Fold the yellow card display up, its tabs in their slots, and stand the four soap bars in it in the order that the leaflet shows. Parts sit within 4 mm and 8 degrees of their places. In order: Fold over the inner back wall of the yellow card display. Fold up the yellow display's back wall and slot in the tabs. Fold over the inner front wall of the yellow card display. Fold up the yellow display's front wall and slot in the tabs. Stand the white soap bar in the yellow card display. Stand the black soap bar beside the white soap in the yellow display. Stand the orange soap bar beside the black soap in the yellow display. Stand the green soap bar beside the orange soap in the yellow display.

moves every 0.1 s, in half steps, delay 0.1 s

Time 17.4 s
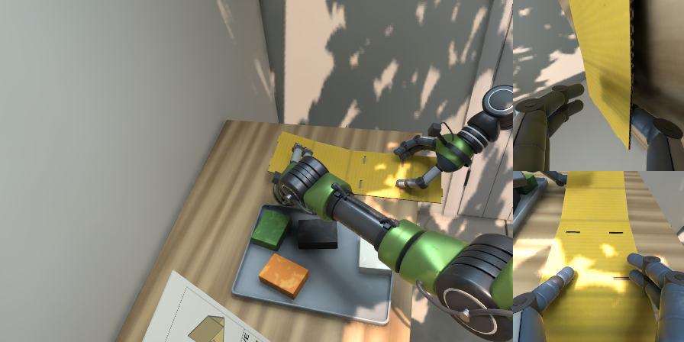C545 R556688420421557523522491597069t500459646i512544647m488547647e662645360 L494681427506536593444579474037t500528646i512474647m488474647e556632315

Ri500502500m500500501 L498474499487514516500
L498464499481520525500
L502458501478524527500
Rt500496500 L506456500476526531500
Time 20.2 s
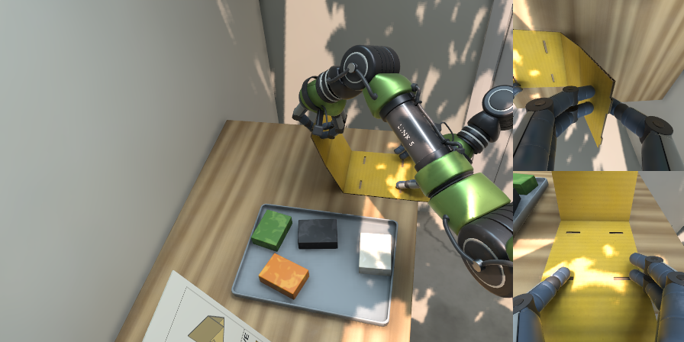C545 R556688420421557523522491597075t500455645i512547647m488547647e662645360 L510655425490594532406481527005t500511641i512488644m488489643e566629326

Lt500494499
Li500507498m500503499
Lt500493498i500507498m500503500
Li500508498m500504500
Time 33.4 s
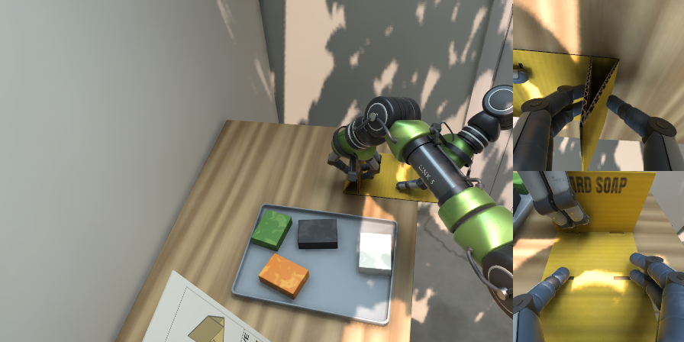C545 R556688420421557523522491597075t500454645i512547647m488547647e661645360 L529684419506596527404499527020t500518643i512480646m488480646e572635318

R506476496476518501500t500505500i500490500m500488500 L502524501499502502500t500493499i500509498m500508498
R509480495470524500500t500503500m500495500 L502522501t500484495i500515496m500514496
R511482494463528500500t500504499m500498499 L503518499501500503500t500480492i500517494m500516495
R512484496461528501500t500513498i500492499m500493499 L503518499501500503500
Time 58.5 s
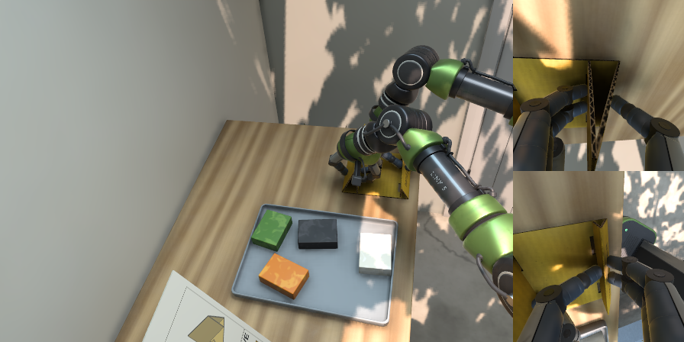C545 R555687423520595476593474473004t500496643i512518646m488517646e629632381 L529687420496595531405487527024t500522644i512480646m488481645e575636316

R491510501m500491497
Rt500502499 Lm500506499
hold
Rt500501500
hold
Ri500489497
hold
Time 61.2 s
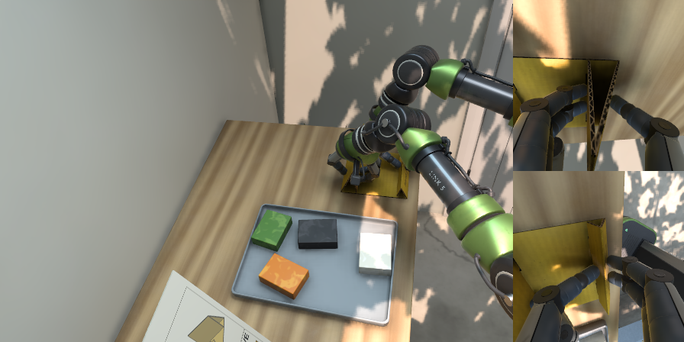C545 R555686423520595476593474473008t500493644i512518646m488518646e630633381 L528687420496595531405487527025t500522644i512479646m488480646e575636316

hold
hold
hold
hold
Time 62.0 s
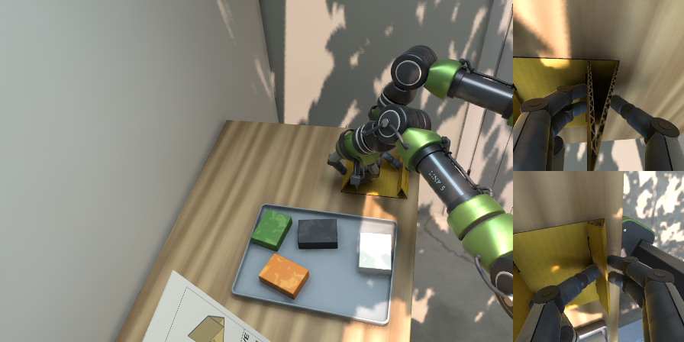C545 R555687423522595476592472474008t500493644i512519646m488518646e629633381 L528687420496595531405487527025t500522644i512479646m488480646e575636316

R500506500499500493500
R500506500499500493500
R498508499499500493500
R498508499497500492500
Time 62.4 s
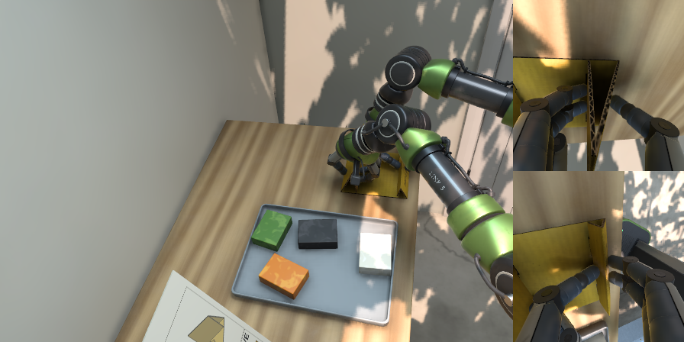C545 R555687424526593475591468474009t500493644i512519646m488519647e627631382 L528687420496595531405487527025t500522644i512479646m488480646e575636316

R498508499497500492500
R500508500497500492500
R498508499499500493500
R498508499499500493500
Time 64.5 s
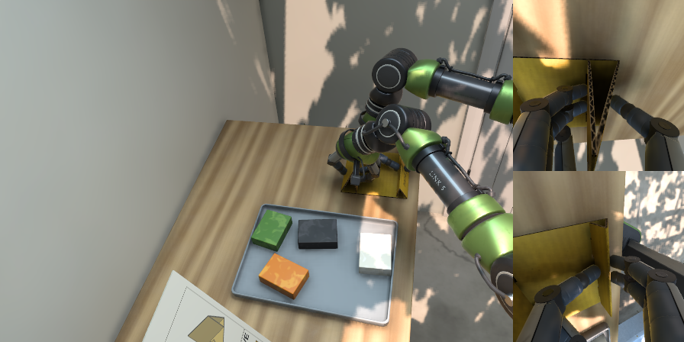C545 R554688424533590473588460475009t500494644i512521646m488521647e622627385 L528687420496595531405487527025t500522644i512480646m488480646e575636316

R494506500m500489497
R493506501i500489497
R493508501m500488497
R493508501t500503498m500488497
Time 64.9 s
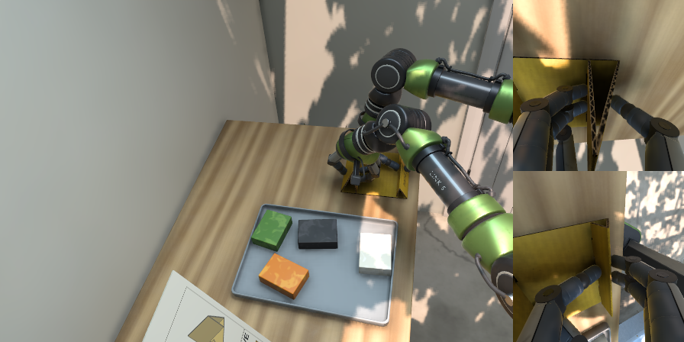C545 R554688424533590473588460475009t500495644i512522646m488522647e621626386 L528687420496595531405487527025t500522644i512480646m488481646e575636316

R494508500m500489497
Rt500502499i500489497
hold
Ri500488497m500487497
Rt500501500i500487497
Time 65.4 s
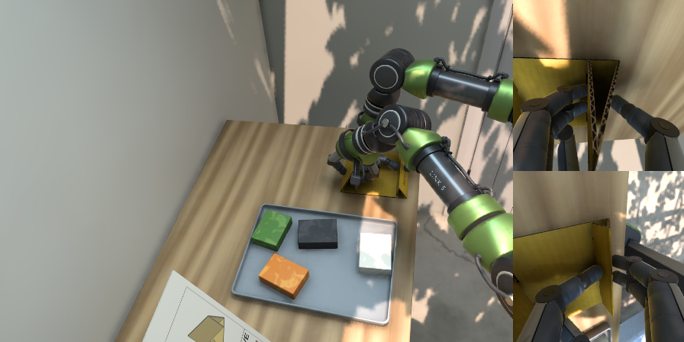C545 R553688424534590473588460475008t500497643i512523647m488523647e621626386 L528687420496595531405487527025t500522645i512480646m488481646e575636316

Rm500487497
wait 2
Rt500506497i500481494m500481494
Rt500512494i500477492m500476492
R496506498i500476492m500475491
Rt500513492i500479494m500478493
Rt500513492
R498506499i500480493
Rt500512493i500479493
hold
L505504498
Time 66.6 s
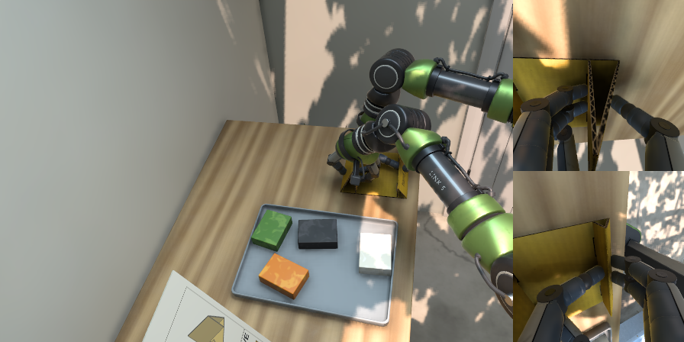C545 R553688424533590473588460475005t500499641i512521647m488521647e621626386 L528687420496595531405487527025t500522645i512480646m488481646e575636316

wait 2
R501502498500500504500
R503500497503500508500t500508495i500485495m500485495
R507496499505498513500t500503499i500495499m500495499
R510490498505498519500t500499500i500501500m500501500
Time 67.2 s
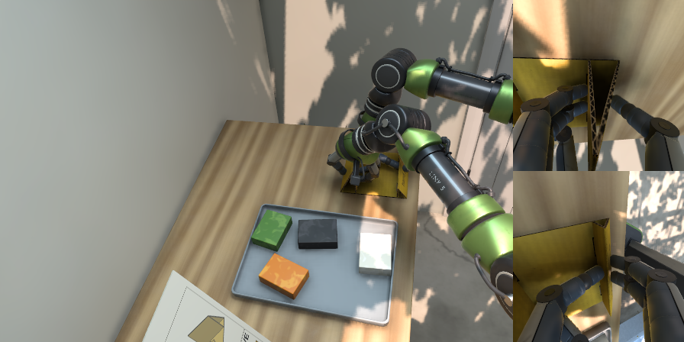C545 R553688424532591473589462475005t500498642i512521647m488520647e622627385 L528687420496595531405487527025t500522645i512480646m488481646e575636316

R516476498507498525500t500499500i500503500m500503500 L503504499499500497500
R521460496507498529500t500498499i500504500m500504500 L501504498498500495500
R526438496509498534500t500498499i500505500m500505500 L498502499494498489500
R529424497512496538500t500492500i500503500m500503500 L496502500494498484500t500492498i500507498m500506498
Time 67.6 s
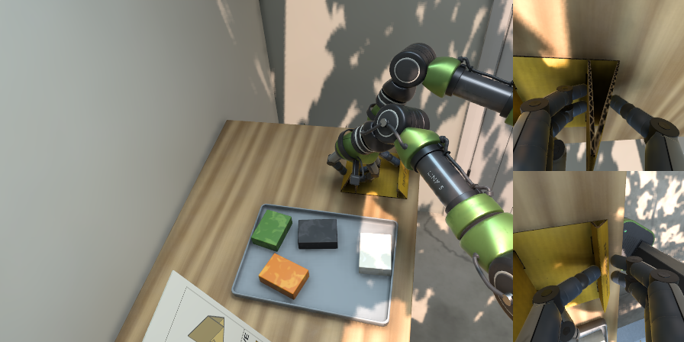C545 R555684424519596477594475475014t500493643i512524647m488523647e629632381 L528687420497595530404489527025t500521644i512479646m488480646e575636316

R528418510523480533500t500477502i500510500m500510500 L494502500494498484500t500498499i500503499m500502499
R523422527536462524500t500473503i500513500m500513500 L496498500t500501500i500499500m500500499
R512426548552442511500i500510500m500509500 L498482499497498492500t500503500i500498500m500499500
R503430564563428500500i500503500m500503500 L501460498t500504501i500497500m500498500
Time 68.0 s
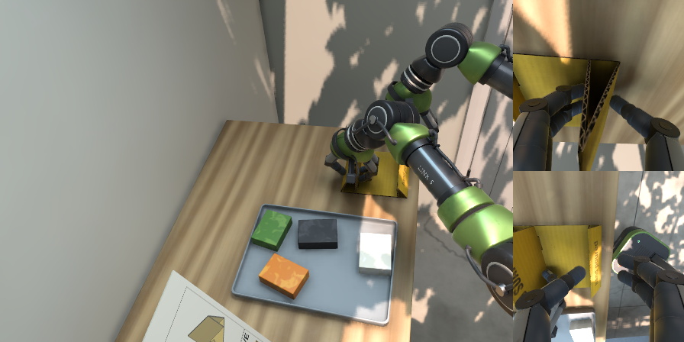C545 R559672427504600493599495486045t500471645i512534647m488534647e639638376 L527687421504596527404496526027t500522644i512478646m488478646e572635319

R496426572570420493500i500498500 L503428499t500505500i500496500m500497500
R489420572574416490500 L505404498t500508501i500492500m500490500
R481412566574416488500 L509390499i500493500
R474408561575414486500 L510390502504496495500t500504501i500496500m500495500
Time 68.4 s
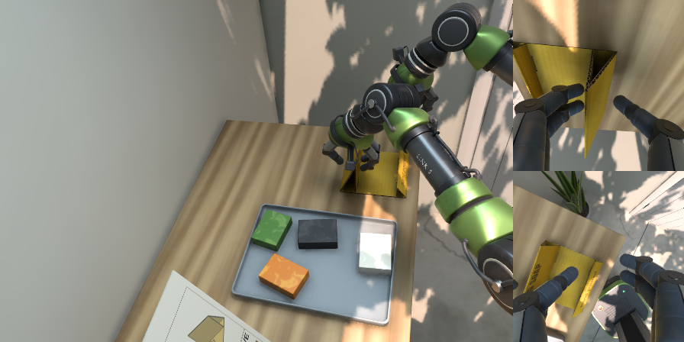C545 R558660439501595533596490527052t500466645i512535647m488535647e638638376 L528676421505596527403498525039t500529645i512472647m488473646e572634320

R465402553575414486500 L512404512517482485500t500510500i500490500m500490500
R458400543574414483500 L512422522532464475500t500517500i500483500m500483500
R451398529574414483500 L510438532547448461500t500523500i500477500m500477500
R447398519573414481500 L506446537557436452500
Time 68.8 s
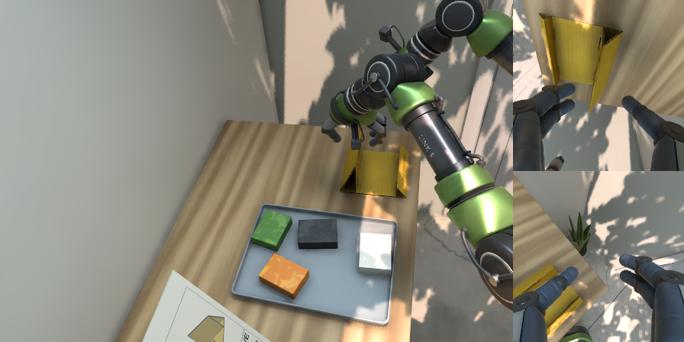C545 R552644449484574565572464559052t500466645i512534647m488535647e636636377 L530661423509592538401504514066t500542645i512459647m488459647e571633322

R444398505573412481500 L500450537562428446500
R444402494571412480500 L493448532563424444500
R444408479570412477500 L484448523562424441500
R444416468570412477500 L474446515560422440500i500499500
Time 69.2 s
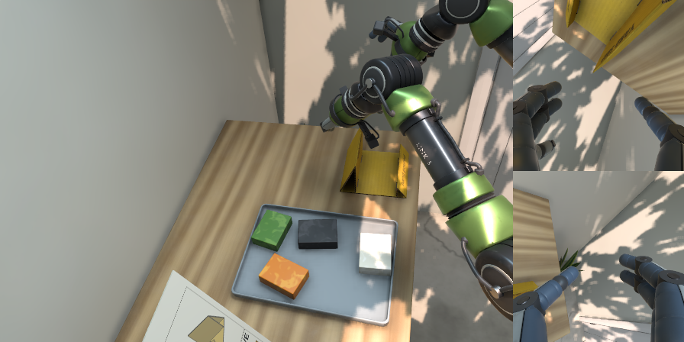C545 R542627451455548575534432564052t500466645i512534647m488535647e633635378 L530652430512570571408535481092t500555645i512446647m488446646e571635319

R446424453569412475500 L464450504559422438500
R450432444569412475500 L457452495557422437500
R454442433567412474500 L452456484555422436500
R464452426566412471500 L449462472551422435500
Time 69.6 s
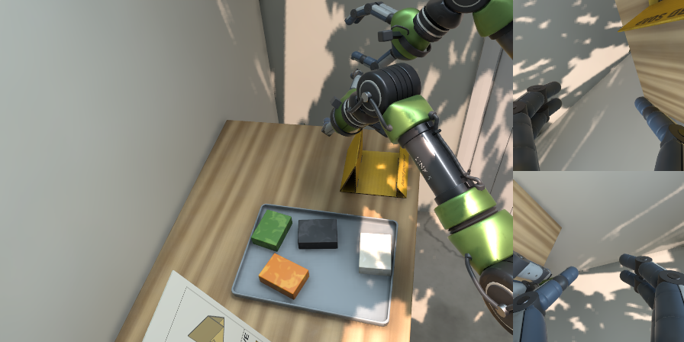C545 R531613442423528557492407535052t500466645i512534647m488535647e630634378 L522642432492538592445575464093t500556645i512445647m488445646e571637313

R471464419567412470500 L446470462549420434500
R482474414565412469500 L445480451548420433500
R490488411563410468500 L447490441546420432500
R499498410564410466500 L448500433544420432500
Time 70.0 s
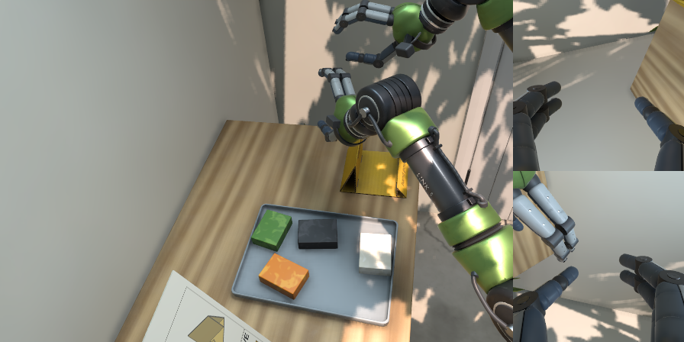C545 R527609430408527529470405496052t500466645i512534647m488535647e629633378 L514638426465523591487595471093t500556645i512445647m488445646e572639309

R511510411562410465500 L454510424540420430500
R520520415563410464500 L461520418539420428500
R530532419561410463500 L469532413537418427500
R537544427560410460500 L478542408534418425500
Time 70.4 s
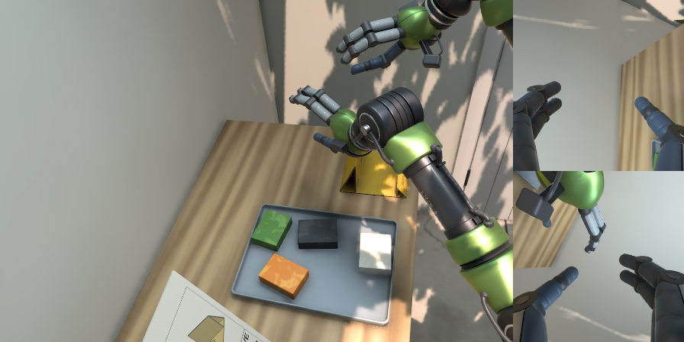C545 R528611415409542493467421447052t500466645i512534647m488535647e627633377 L505640414437524574533594498093t500556645i512445647m488445646e574641303

R545554434558410459500 L490550405532418424500
R553562442557410457500 L500556402530420424500
R558568450555408456500 L515560402527420425500
R562572461554410455500 L528564401524420423500
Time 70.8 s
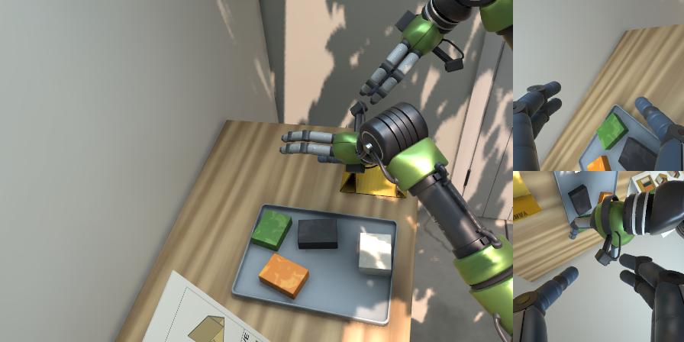C545 R536620404432567470488450414052t500466645i512534647m488535647e627633375 L503649398423544546562570535093t500556645i512445647m488445646e576643297

R564570472551412456500 L545566404522420422500
R562564481548418459500 L557568407521420420500
R550550489535436467500 L572566411517420418500
R535532495525458478500 L583560416515420417500
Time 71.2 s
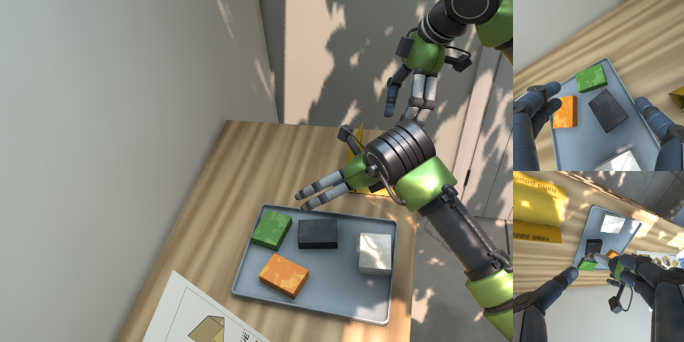C545 R546632399467589468524475406052t500466645i512534647m488535647e628634373 L510660382434572521561535571093t500556645i512445647m488445646e579644291

R520516498514478488500 L595552423513422418500
L599544429510424420500
L591534443507436431500
L574522457505450446500
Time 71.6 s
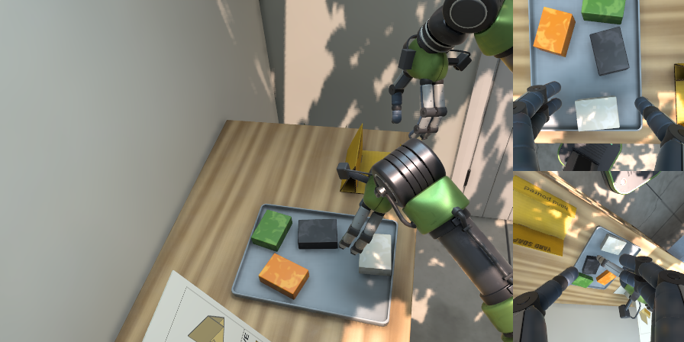C545 R550635399478593471535480408052t500466645i512534647m488535647e629635371 L527670368472596504530505595093t500556645i512445647m488445646e584646282

L548512474501470466500
hold
hold
hold
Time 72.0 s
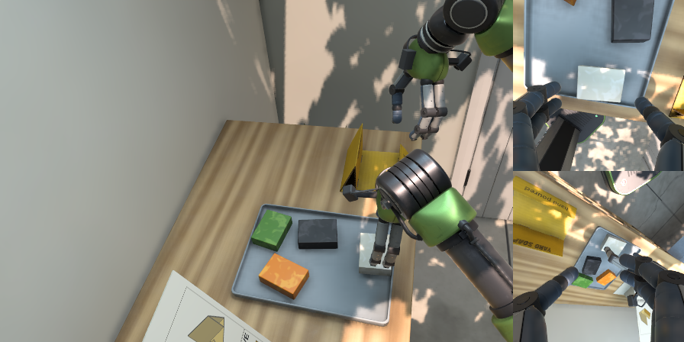C545 R550635399478593471535480408052t500466645i512534647m488535647e629635371 L533672365486599502518501598093t500556645i512445647m488445646e585646280

L503500499
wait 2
L500514500
R501500498500498500500 L497532503500502500500
R500500500 L492554503
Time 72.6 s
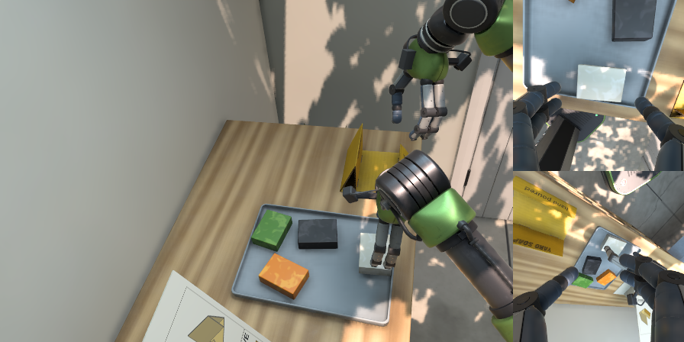C545 R550635399478593471535480408052t500466645i512534647m488535647e629635371 L533673365486599502518501598093t500556645i512445647m488445646e585646280

L491568505
L492566503502502501500
L495554502t500496500i500504500m500505500
L496534500t500488500i500512500m500512500
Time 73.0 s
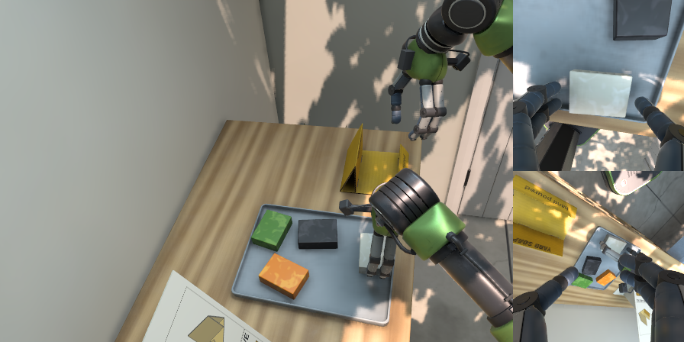C545 R550636399478593471536480409052t500466645i512534647m488535647e628635371 L532683366487599502519501598093t500556645i512445647m488445646e586646280

L498518499t500488500m500512500
Lt500488500i500512500m500512500
Lt500497500i500501500m500502500
L501496498t500489500i500507500m500508500
L503490499t500481498i500513499m500514499
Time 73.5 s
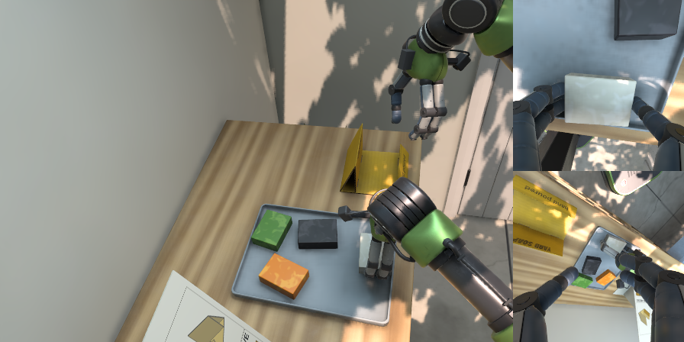C545 R550636399478593471536480409052t500466645i512534647m488535647e628635371 L531686366486599503520500598077t500548645i512453647m488454646e586646279

L503472499499502502500t500479498i500515499m500516499
L501458503500506506500t500478497i500518499m500518499
L488456504494520526500m500519498
L468466504490534546500
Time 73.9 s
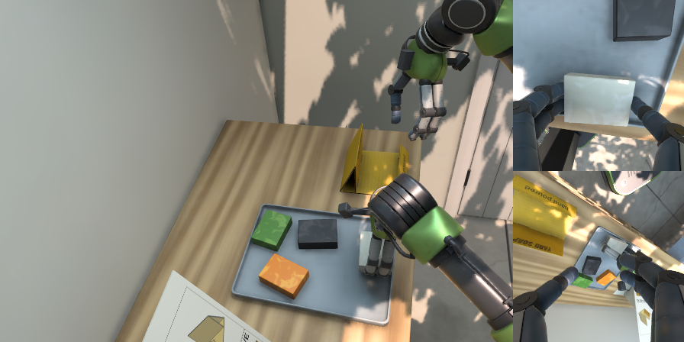C545 R549636399478593471536480409052t500466645i512534647m488535647e628635371 L531683366485599502521501598075t500546645i512453647m488454646e586646279

L446472504483548567500
L428472502477556579500
L424466505474560589500
L428458507468564591500
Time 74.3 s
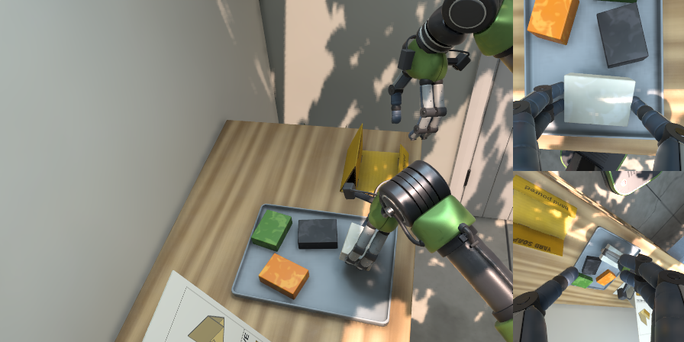C545 R550636399478593471536480409052t500466645i512534647m488535647e628635371 L521678366450587502542522588075t500546645i512454647m488454646e587646279

L440448514465564589500
L454442517461564588500
L468438525457564586500
L481436531454564585500
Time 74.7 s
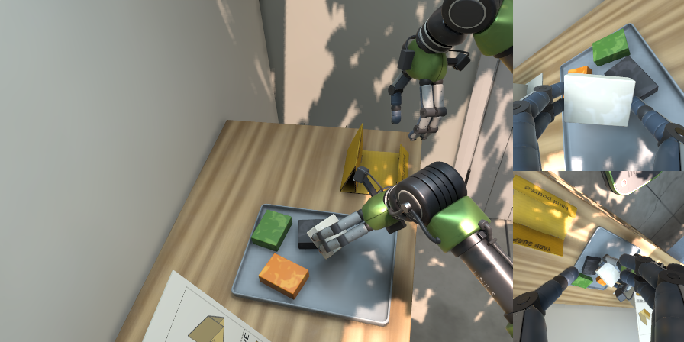C545 R550636399478593471536480409052t500466645i512534647m488535647e628635371 L511670368420558511550556567075t500546645i512454647m488454646e588646277

L494436534450564583500
L509438536448564582500
L521444537444562581500
L532448537440560581500
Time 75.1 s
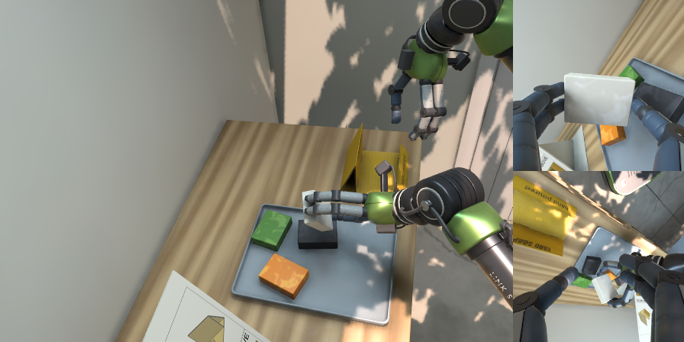C545 R550636399478593471536480409052t500466645i512534647m488535647e628635371 L508659374408522532533589531075t500546645i512454647m488454646e589646274

L543456538438558580500
L551464539436556580500
L559474536433554578500
L564482533431550577500
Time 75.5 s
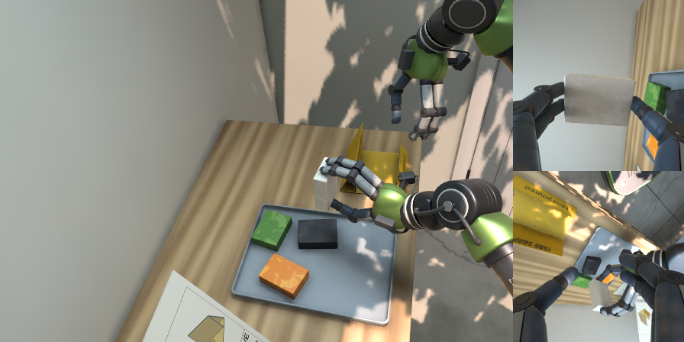C545 R550636399478593471536480409052t500466645i512534647m488535647e628635371 L514651381419498559492599493075t500546645i512454647m488454646e591645269

L568490529429548576500
L570496525427546576500
L571504521424542577500
L572508519424540577500
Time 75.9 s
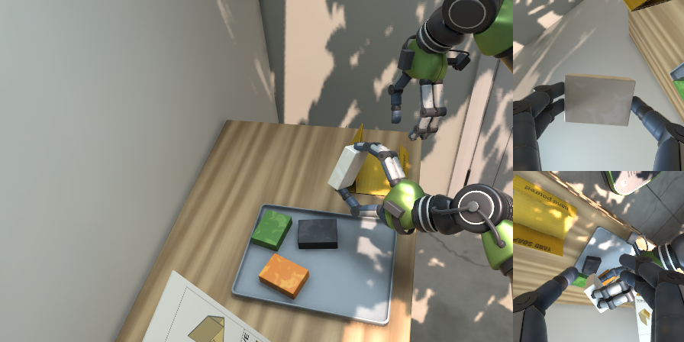C545 R550636399478593471536480409052t500466645i512534647m488535647e628635371 L526649387444497583442572463075t500546645i512454647m488454646e591645264

L571510517422536578500
L569510512422534578500
L563506509422530578500
L557504504424528577500
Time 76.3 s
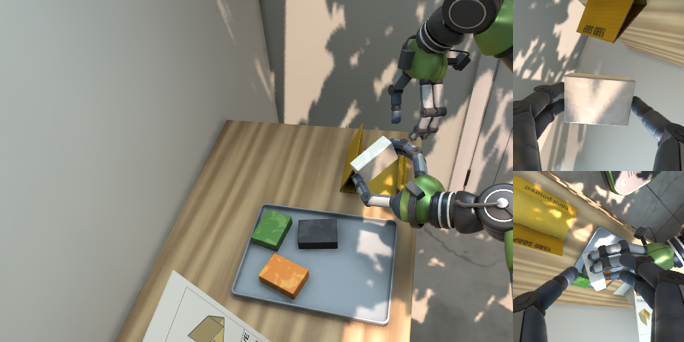C545 R550636399478593471536480409052t500466645i512534647m488535647e628635371 L538651390460515591412521458075t500546645i512454647m488454646e590645262

L547502502435522566500
L535500499450516551500
L520498498472508531500
L510498498487504516500
